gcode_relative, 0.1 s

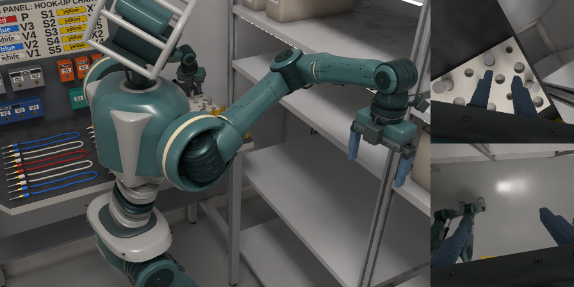R 317 -490 365, 0 0 -100, 0 -100 0, 110. L 548 554 77, 33 26 -91, 61 -79 0, 30. Base. Camera -423 -935 936, 49 68 -54, 81 -59 -1

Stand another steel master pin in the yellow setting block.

T2 G91 G1 X1.9 Y9.9 Z-1.4
